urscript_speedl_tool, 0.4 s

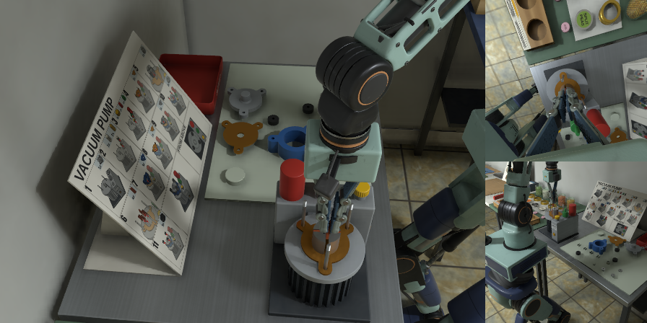R 120 656 492, 0 100 0, -99 0 10, 3. Base. Camera 873, -2 73 69, 100 2 0

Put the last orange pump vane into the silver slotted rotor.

speedl(in_tool([0.000, 0.000, 0.010, 0.00, 0.00, 0.00]), a=5)
rq_move(255)
set_base([0.000, 0.000, 0.000])
